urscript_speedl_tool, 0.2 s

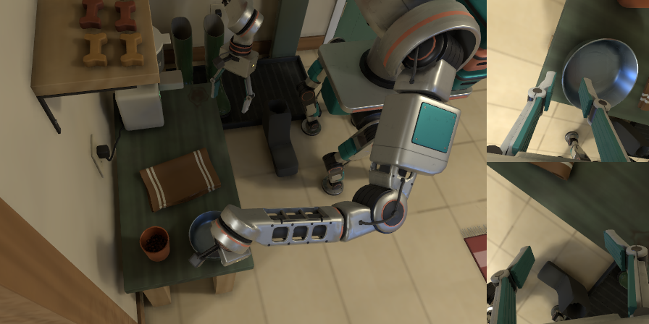R 25 939 787, -11 97 -23, -86 2 51, 100. L 19 974 312, -7 99 14, -38 -16 91, 35. Camera 1080, 6 86 51, 100 -7 0

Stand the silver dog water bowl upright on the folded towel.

speedl(in_tool([0.000, 0.000, 0.000, 0.00, 0.00, 0.00]), a=5) # right
rq_move(77) # right
speedl(in_tool([0.000, 0.000, 0.000, 0.00, 0.00, 0.00]), a=5) # left
rq_move(193) # left
